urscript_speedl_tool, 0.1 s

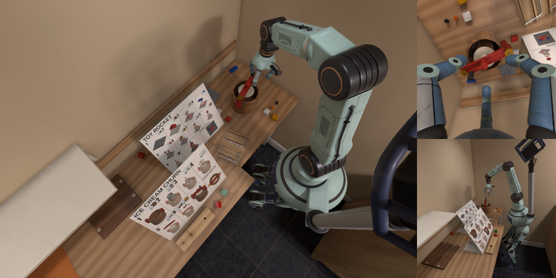R 203 765 620, -2 100 1, -100 -2 -5, 70, tips 0 -43 147, 37 21 147, -37 21 147. Base. Camera 1861, -4 93 37, 100 4 0

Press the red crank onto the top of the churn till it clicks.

halt
